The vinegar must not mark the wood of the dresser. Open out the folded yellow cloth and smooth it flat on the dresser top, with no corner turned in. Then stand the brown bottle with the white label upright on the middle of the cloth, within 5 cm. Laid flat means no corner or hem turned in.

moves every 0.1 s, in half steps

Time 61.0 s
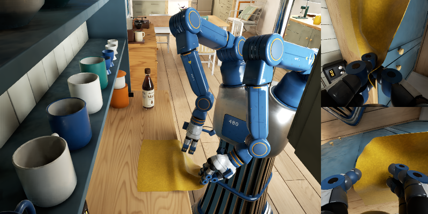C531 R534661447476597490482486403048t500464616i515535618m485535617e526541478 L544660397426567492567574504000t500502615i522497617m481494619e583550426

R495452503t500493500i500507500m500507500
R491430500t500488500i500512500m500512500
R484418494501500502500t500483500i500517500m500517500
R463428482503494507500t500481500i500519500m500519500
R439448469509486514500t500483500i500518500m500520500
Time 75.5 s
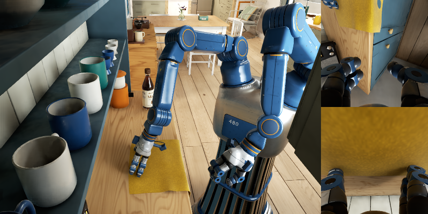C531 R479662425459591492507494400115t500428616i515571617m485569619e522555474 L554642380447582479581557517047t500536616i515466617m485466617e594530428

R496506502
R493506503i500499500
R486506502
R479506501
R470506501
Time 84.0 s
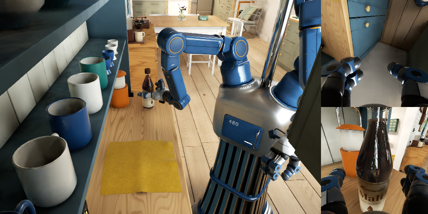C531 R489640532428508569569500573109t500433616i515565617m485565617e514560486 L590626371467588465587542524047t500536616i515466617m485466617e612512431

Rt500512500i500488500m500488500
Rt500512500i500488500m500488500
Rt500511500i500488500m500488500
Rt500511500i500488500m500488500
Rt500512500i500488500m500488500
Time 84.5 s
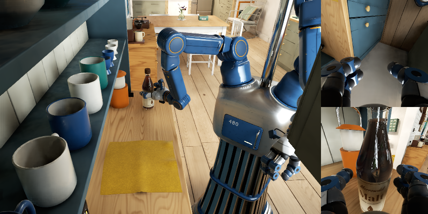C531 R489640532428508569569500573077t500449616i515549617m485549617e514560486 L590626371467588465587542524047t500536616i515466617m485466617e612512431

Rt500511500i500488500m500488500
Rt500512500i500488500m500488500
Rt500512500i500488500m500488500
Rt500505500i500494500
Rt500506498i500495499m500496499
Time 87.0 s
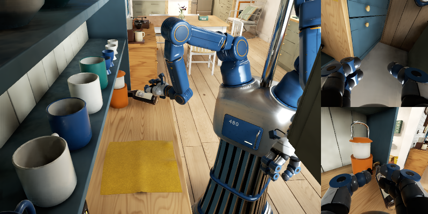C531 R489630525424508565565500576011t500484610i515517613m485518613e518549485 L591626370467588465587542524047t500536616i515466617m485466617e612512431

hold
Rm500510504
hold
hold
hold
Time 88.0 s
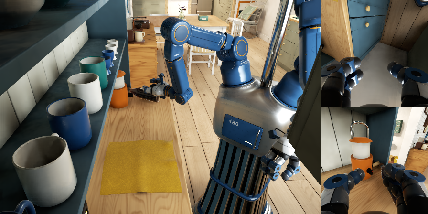C531 R489630525424508565565500576036t500470616i515528617m485528617e518549485 L590626371467588465587542524047t500536616i515466617m485466617e612512431

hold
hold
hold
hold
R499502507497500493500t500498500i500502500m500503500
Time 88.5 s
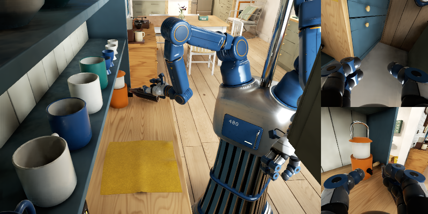C531 R488630525424509565565500576036t500470616i515528617m485528617e518549485 L590626371467588465587542524047t500536616i515466617m485466617e612512431

R499504516490498485500t500492500i500508500m500508500
R498504523485496478500t500487500i500513500m500514500
R497506530480494472500t500483500i500518500m500518500
R493504532479494470500t500481500i500520500m500520500
R493504532481494469500t500483500i500518500m500518500
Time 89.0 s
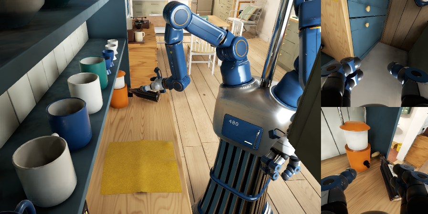C531 R487631532427536558561497579072t500452616i515547618m485547618e519536498 L590626371467588465587542524047t500536616i515466617m485466617e612512431

R497506530481494469500
R499506529478494468500
R497504530478494468500
R495504531479494470500
R493506532479494470500
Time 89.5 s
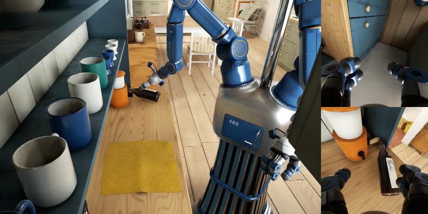C531 R486632541439566544555496583090t500443616i515556618m485556618e527521517 L590626371467588465587542524047t500536616i515466617m485466617e612512431

R493506532479494470500
R495506531479496470500
R498506532480496467500
R496506533480494467500e515490535
R493506532479494470500e505498524
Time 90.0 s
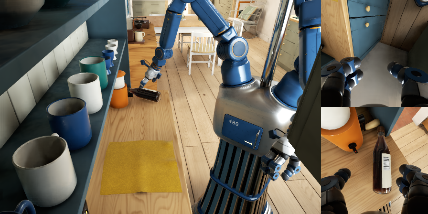C531 R484634550460588527550496587090t500443616i515556618m485556618e533515528 L590626371467588465587542524047t500536616i515466617m485466617e611512431

R493506532479494470500
R494506529479494470500
R495504522482496476500e474522479
R498504519487498482500e477520484
R498502510493498490500
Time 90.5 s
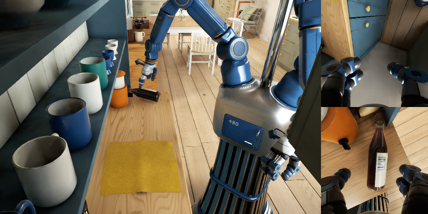C531 R482635557480597511546499589090t500443616i515556618m485556618e528519526 L590626371467588465587542524047t500536616i515466617m485466617e612512431

hold
hold
R502500499
R502502499
R502516504497500495500
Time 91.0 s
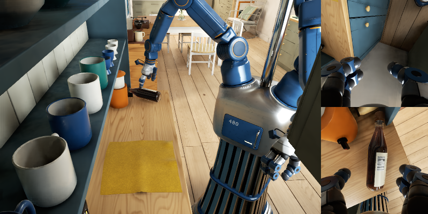C531 R482636557481598510545499589090t500443616i515556618m485556618e528520526 L590626371467588465587542524047t500536616i515466617m485466617e611512431

R501534506494500487500
R499552507491498482500
R499562507491498480500
R501558506494500487500
R503552505
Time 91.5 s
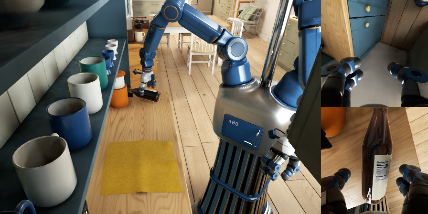C531 R482651559495600504545498589090t500443616i515556618m485556618e517533526 L590626371467588465587542524047t500536616i515466617m485466617e611512431

R502546504
R501544502500500500500
R500538500
R498526501
R500512500
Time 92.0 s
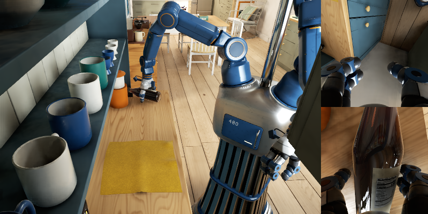C531 R482661559495600504545498589090t500443616i515556618m485556618e513541529 L590626371467588465587542524047t500536616i515466617m485466617e611512431

hold
hold
hold
Rt500502500i500498500m500498500
Rt500508500i500492500m500493500
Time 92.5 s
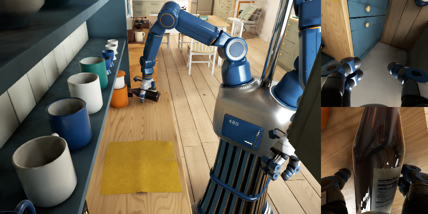C531 R482661559495600504545499589089t500444616i515555617m485555618e513542529 L590626371467588465587542524047t500536616i515466617m485466617e611512431

Rt500511500i500488500m500489500
Rt500511500i500488500m500489500
Rt500511500i500488500m500489500
Rt500511500i500488500m500488500
Rt500512500i500488500m500488500
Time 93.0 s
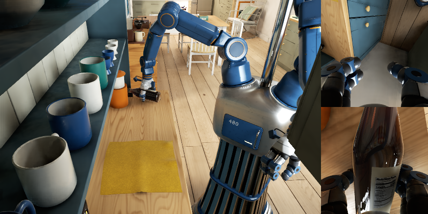C531 R482661559495600504545499589059t500459616i515540618m485541618e513542529 L590626371467588465587542524047t500536616i515466617m485466617e611512431

Rt500512500i500488500m500488500
Rt500500499i500501500m500490500
Rt500507497i500494498m500495498
Rt500514495i500489496m500491496
R500500500t500520493i500484495m500487495
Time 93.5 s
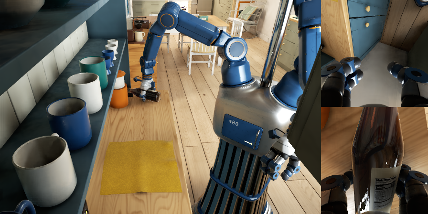C531 R482661559495600504545498589053t500461616i515538617m485536617e513542529 L590626371467588465587542524047t500536616i515466617m485466617e611512431

hold
hold
Rt500517495
R501494502i500485496
R501492502
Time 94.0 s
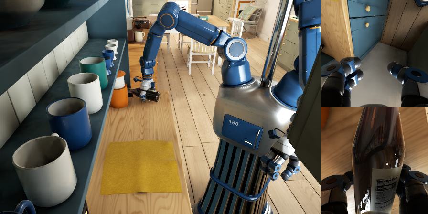C531 R482661559495600504545499589052t500463615i515538617m485536617e513542529 L590626371467588465587542524047t500536616i515466617m485466617e611512431

R501492502
hold
hold
R505484497501500502500
R510476493502500504500
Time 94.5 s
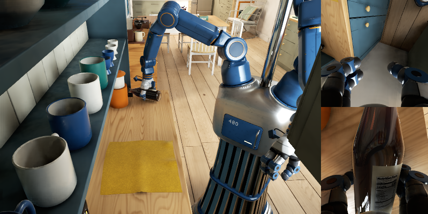C531 R483660559495600504545498589052t500463615i515538617m485536617e513541529 L590626371467588465587542524047t500536616i515466617m485466617e611512431

R513464489503500505500
R517454485503502505500
R517452485503502505500
R516458483503500505500
R515466489503500505500
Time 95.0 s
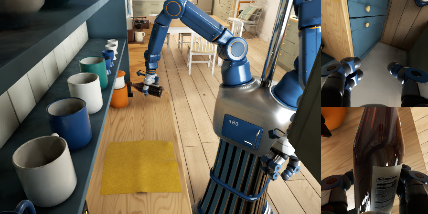C531 R487650555490599507545499589052t500463615i515538617m485536617e520530527 L590626371467588465587542524047t500536616i515466617m485466617e611512431

R510474493
R505484496501500502500
R501492497501500502500
hold
hold
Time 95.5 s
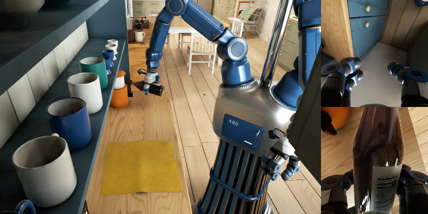C531 R487648554489599507545499589052t500463615i515538617m485536617e522527527 L590626371467588465587542524047t500536616i515466617m485466617e611512431

hold
hold
R502496499
hold
R502496499
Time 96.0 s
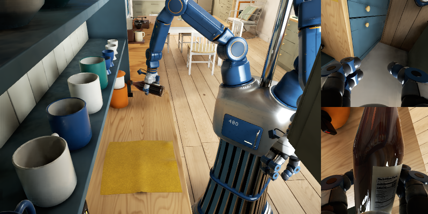C531 R487648554489599507545499589052t500463615i515538617m485536617e522527527 L590626371467588465587542524047t500536616i515466617m485466617e611512431

hold
hold
R503494501
R502490495502502504500
R499484485506506508500
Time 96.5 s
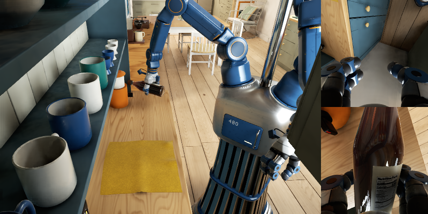C531 R487648553487599508547499588052t500463615i515538617m485536617e522527527 L590626371467588465587542524047t500536616i515466617m485466617e611512431

R500476471510510515500
R501468460512514521500
R503466454515514522500
R502468453516514524500
R500470453516516524500
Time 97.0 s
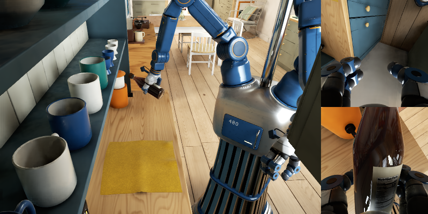C531 R487641542470593523558498581052t500463615i515538617m484536617e529519525 L590626371467588465587542524047t500536616i515466617m485466617e611512431

R500472453516516524500
R502476453516512524500
R503478454517510523500
R503480454520508524500
R501484455522506523500
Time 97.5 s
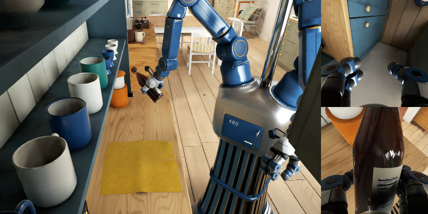C531 R487636529454579541567499574052t500463615i514538617m484536617e530518516 L590626371467588465587542524047t500536616i515466617m485466617e611512431

R501486455522506523500
R502486457522504523500
R502488457522504523500t500516495i502484495
R503488454522506523500
R503488454522506523500
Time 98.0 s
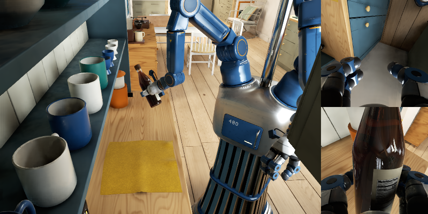C531 R487634516442557558571499571052t500463615i514538617m484536617e527525497 L590626371467588465587542524047t500536616i515466617m485466617e611512431

R503488454522504523500
R502488453522502523500
R502488453520500524500
R501492451520494524500
R499496447519490522500e509550440
